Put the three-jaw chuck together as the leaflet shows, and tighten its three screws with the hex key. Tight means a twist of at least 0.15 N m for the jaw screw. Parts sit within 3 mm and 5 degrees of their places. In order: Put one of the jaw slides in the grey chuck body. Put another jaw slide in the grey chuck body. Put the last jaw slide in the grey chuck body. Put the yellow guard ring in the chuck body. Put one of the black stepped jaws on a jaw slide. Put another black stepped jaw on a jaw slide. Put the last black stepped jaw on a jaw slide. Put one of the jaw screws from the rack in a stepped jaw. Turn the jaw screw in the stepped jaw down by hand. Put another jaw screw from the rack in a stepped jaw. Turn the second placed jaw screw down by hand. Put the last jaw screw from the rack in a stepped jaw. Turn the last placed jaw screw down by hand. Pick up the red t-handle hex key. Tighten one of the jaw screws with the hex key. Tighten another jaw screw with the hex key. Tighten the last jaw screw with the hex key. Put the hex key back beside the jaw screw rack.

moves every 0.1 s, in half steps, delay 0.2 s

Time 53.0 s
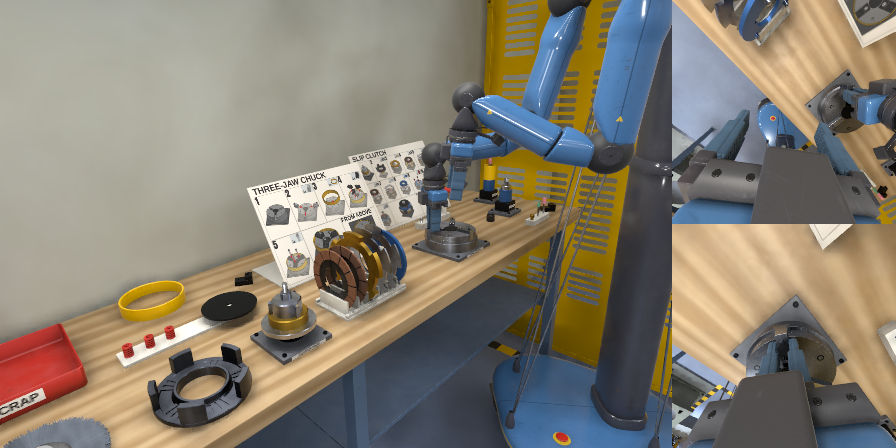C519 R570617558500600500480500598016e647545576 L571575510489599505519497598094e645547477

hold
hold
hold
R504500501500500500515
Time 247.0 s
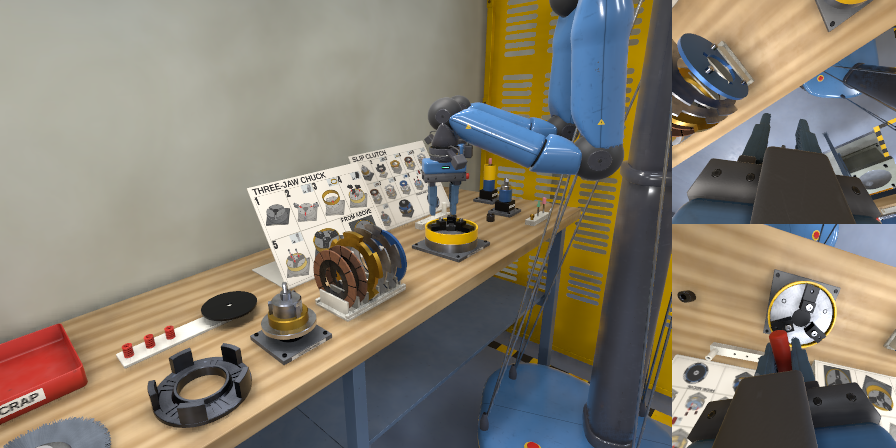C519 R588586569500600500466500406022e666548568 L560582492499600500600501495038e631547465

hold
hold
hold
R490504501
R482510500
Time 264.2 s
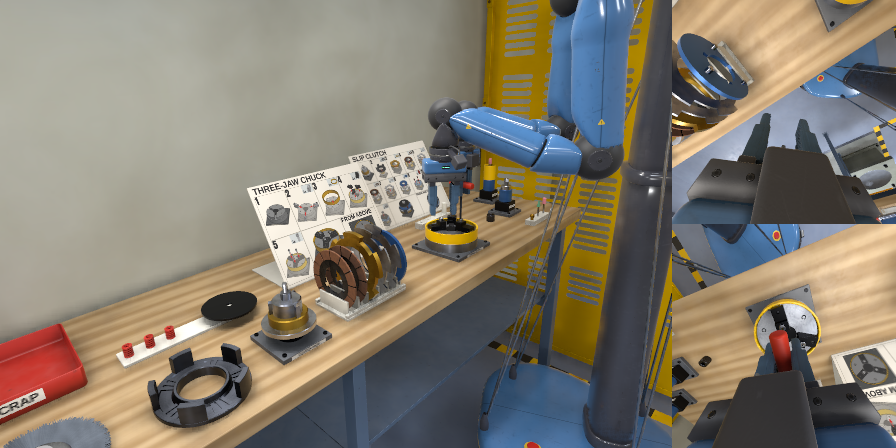C519 R588588554500600500411500455022e665548568 L560582493499600500600501495038e631547465

R500508502500608498500
R500508502500594498500
R500508502500578498500
R500508500498560500500
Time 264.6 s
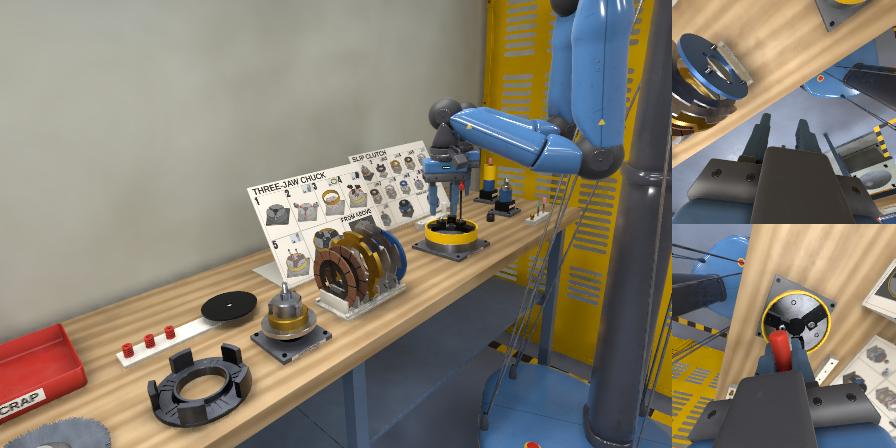C519 R588588555500600500406500535022e665548568 L560582493499600500600501495038e631547465

R500508500498546500500
R500508500498542500500
R500510500498540500500
R500510500498540500500
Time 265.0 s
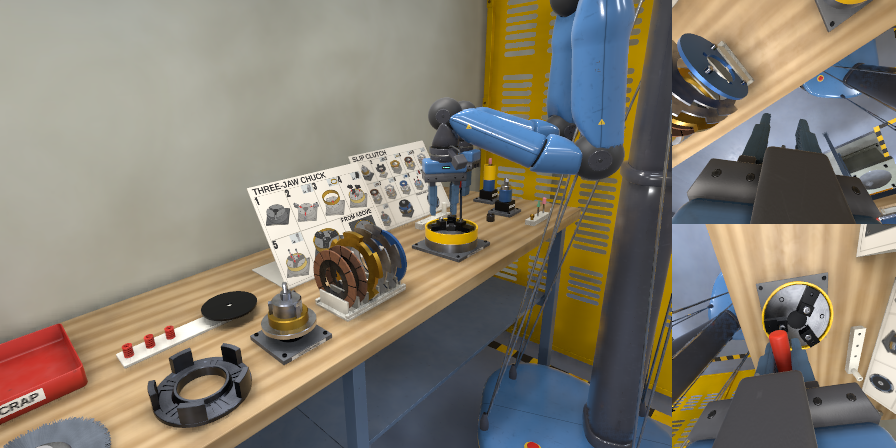C519 R588589555500600500433500574022e665548568 L560582493499600500600501495038e631547465

R500510500498540500500
R500510500498538500500
R502508500498540500500
R502508500498540500500
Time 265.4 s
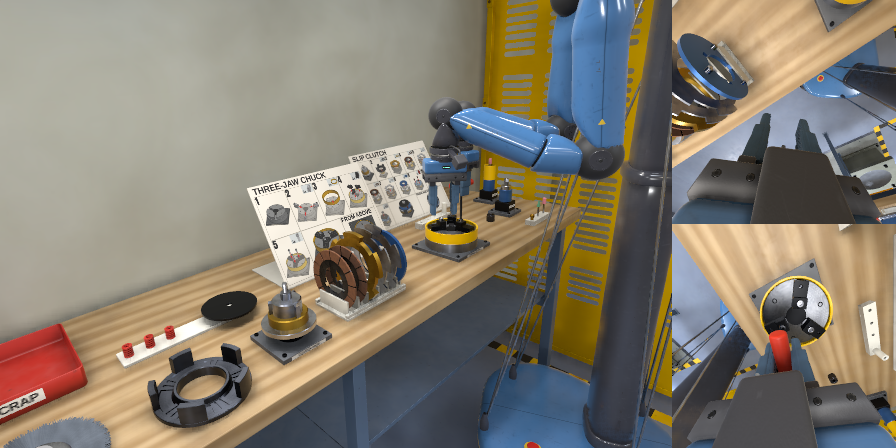C519 R588589555500600500459500591022e665548568 L560582492499600500600501495038e631547465

R502508498498540500500
R502508498498540500500
R502508498498540500500
R502508500498540500500
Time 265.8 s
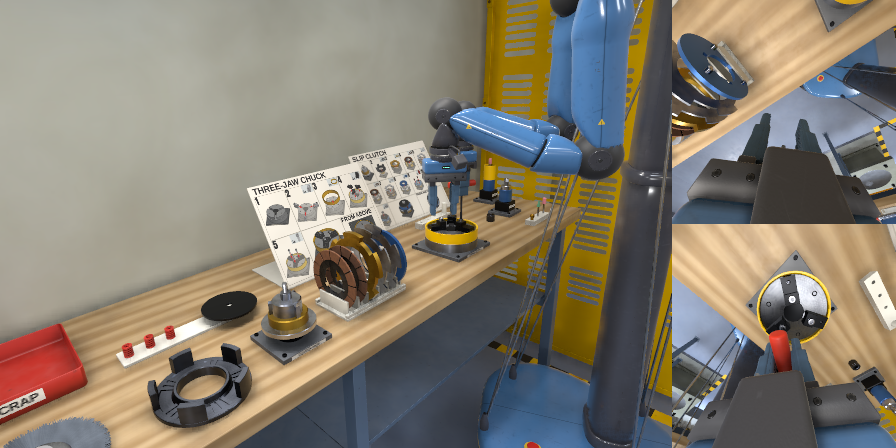C519 R588589555500600500487500599022e665548568 L560582493499600500600501495038e631547465

R502506502500540498500
R502506500500538498500
R502506500500538500500
R502504502500540500500
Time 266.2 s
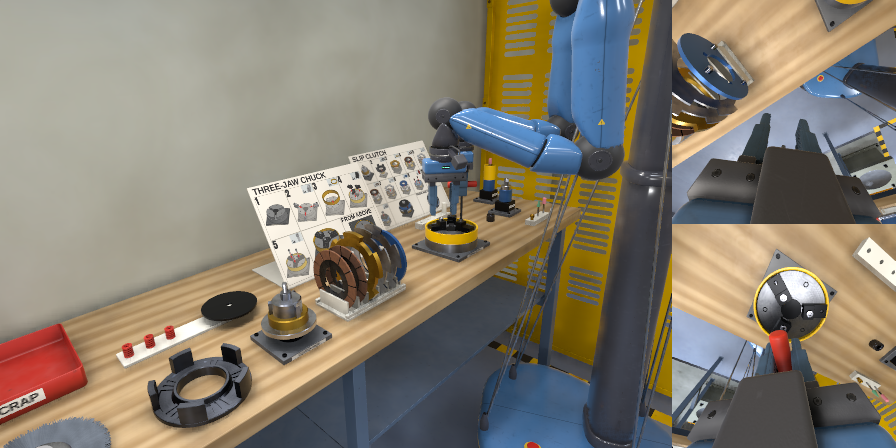C519 R589589555500600500517500598022e665548568 L560582492499600500600501495038e631547465

R502504502500540500500
R502504502500540500500
R502502502500540498500
R502500502500538498500
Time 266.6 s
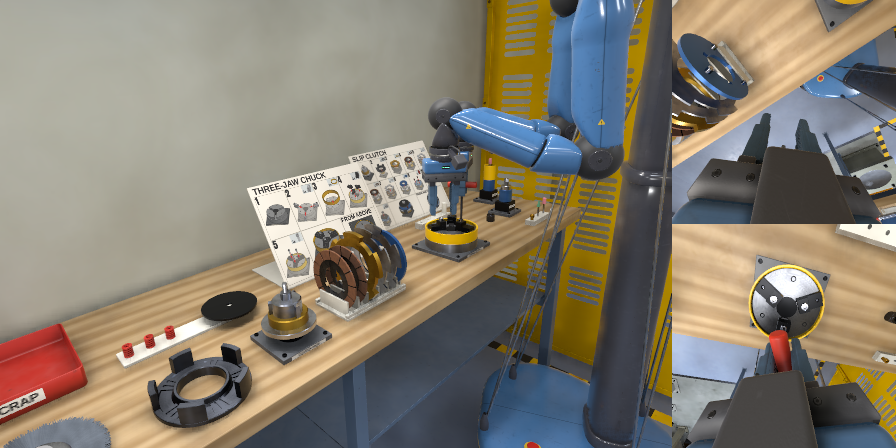C519 R589589555500600500545500589022e666548568 L560582493499600500600501495038e631547465

R502500500500538500500
R504498499500540500500
R502498500500538500500
R500500500500498500500
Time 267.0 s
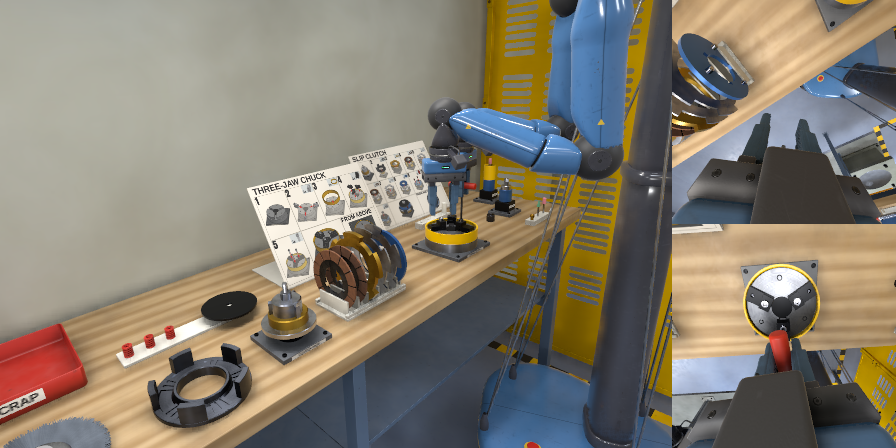C519 R589589555500600500572500569022e666548568 L560582493499600500600501495038e631547465

hold
hold
hold
hold
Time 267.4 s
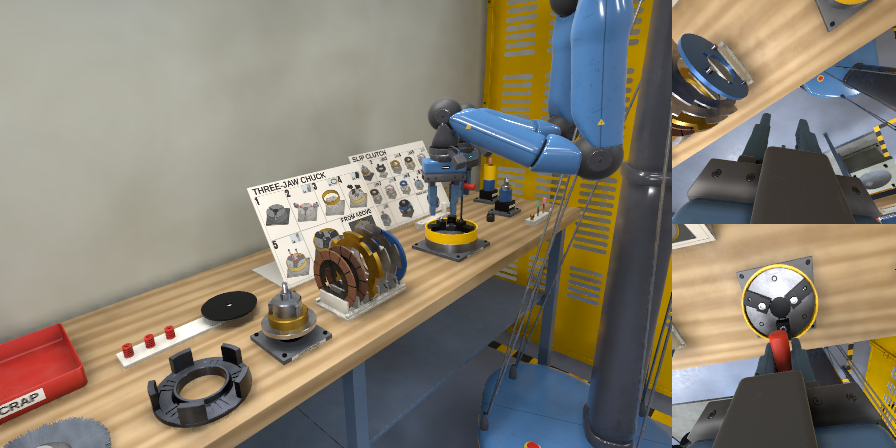C519 R589590555500600500574500567022e666548568 L560582493499600500600501495038e631547465

hold
R500496500
R500494500
R500492500
R500490500
hold
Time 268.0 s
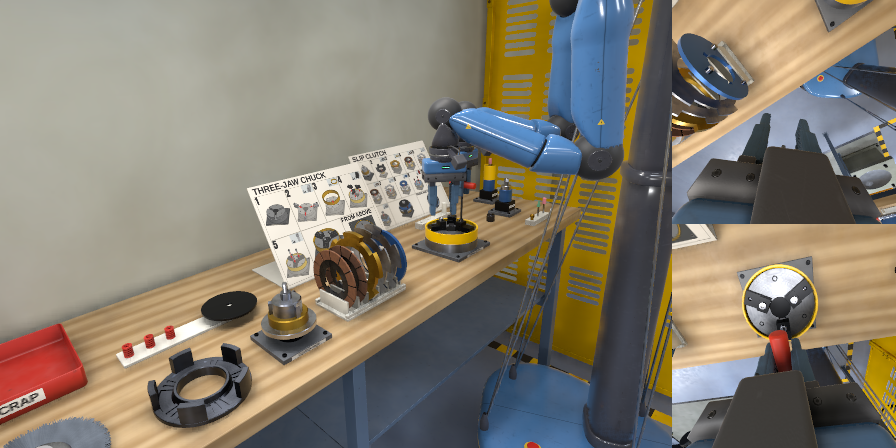C519 R589589555500600500574500567022e666548568 L560582493499600500600501495038e631547465

hold
R500482500
R501470508
R506480544
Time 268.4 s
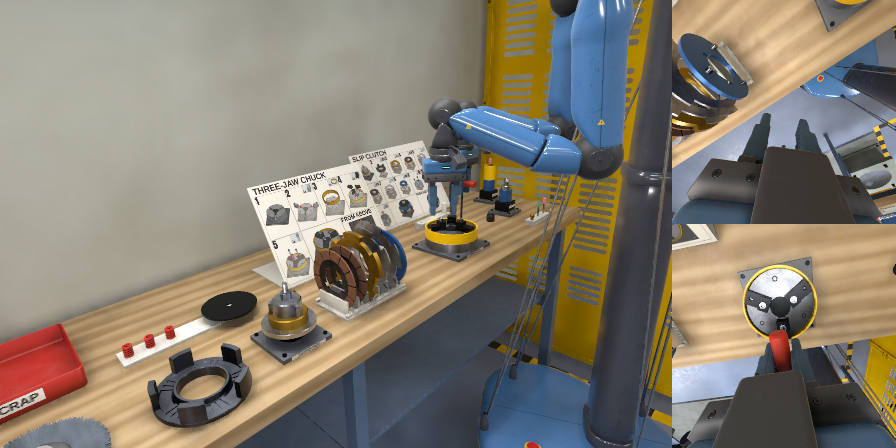C519 R589587556500600500574500567022e666548568 L560582493499600500600501495038e631547465

R509496582
R512508605
R511510618
R510506622502502500500
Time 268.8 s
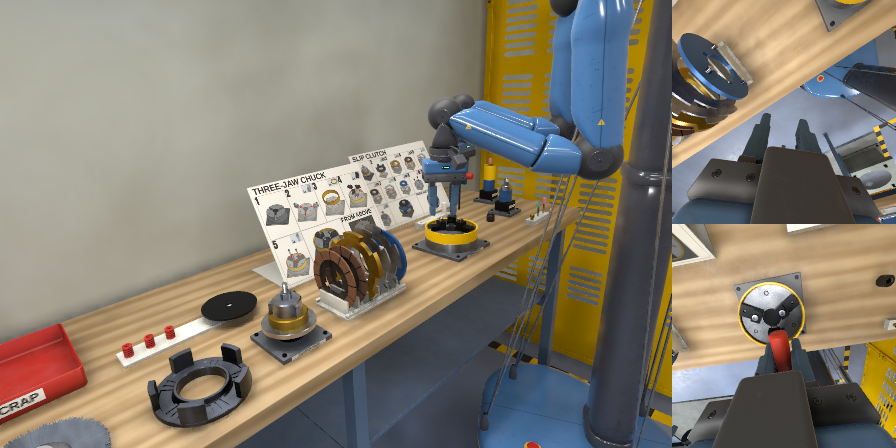C519 R591584571500600499574501567022e667548568 L560582492499600501600501495038e631547465

R508504624
R506506624
R506508624
R508514624
